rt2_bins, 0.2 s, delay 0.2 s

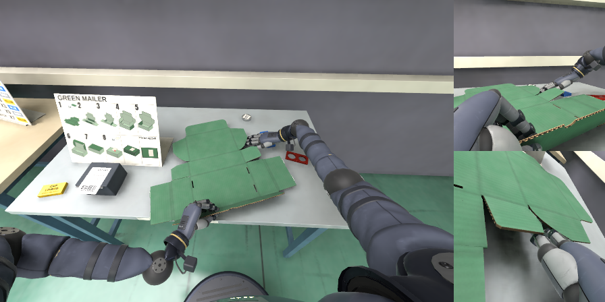R 656 -286 -19, 5 9 -99, 50 86 11, 29, tips 55 104 74, 27 143 97, 4 154 102, -18 145 97, -39 121 88. L 368 -16 53, 30 -73 -61, -86 7 -50, 0, tips 15 -37 124, 19 -50 125, 4 -50 124, -12 -48 120, -28 -48 109. Base. Head -10 48. Camera 128 -14 623, 66 -12 -74, -17 -98 0

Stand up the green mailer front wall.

0 128 128 128 128 128 128 177 127 128 128 128 128 128 128 128 128 128 128 128 128 128 128 128 128 128 128 128 126 255 128 128 128 128 127 129 128 127 128 128 128 128 128 128 128 128 128 128 128 128
